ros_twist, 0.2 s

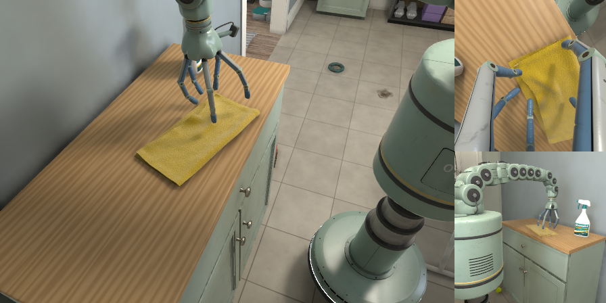R 85 -620 960, -5 3 -100, 100 -7 -5, 107, tips 0 -39 191, 101 -33 186, 60 82 186, -23 31 192, -30 -10 191. Camera 703 -298 1484, -62 -27 -74, -38 93 -3

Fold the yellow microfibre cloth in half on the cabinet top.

twist: {linear: {x: 0.004, y: -0.020, z: -0.037}, angular: {x: 0.04, y: 0.03, z: -0.34}}
gripper: {position: 0.109}
thumb: {thumb_x: 0.000, thumb_y: 0.000, thumb_z: 0.000}
index: {index_x: 0.016, index_y: -0.005, index_z: -0.004}
middle: {middle_x: 0.006, middle_y: 0.014, middle_z: -0.005}
ring: {ring_x: 0.000, ring_y: 0.000, ring_z: 0.000}
little: {little_x: 0.000, little_y: 0.000, little_z: 0.000}
